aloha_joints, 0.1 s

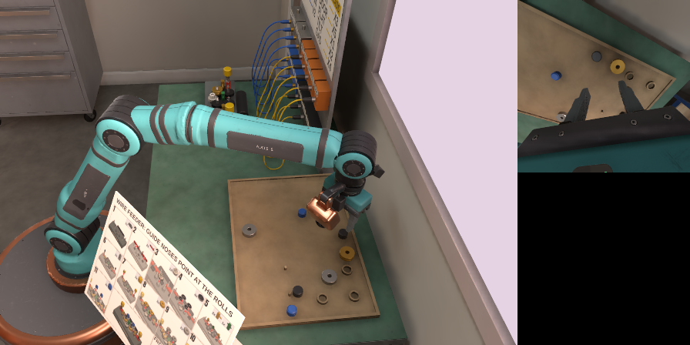R joints 41 26 64 0 90 122, 707 -555 132, 0 1 -100, 29 -96 -1, 52. Base. Camera 192 -1101 1018, 32 63 -71, 90 -44 2
[0.712, 0.451, 1.120, 0.007, 1.569, 2.134, 0.47, 0.000, 0.000, 0.000]

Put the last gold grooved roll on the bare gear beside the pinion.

[0.727, 0.522, 1.047, 0.002, 1.565, 2.202, 0.47, 0.000, 0.000, 0.000]
